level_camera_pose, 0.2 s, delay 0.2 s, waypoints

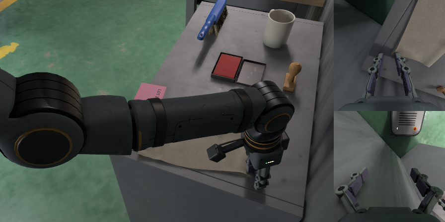R 49 487 -117, 0 100 0, -39 0 92, 106. L 178 580 320, 14 99 3, -21 0 98, 31. Camera 602, -2 75 66, 100 3 0
R512622221500600500461500592106 L544645330514599503479500598031

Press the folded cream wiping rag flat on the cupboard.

L539627340514599503480500598051
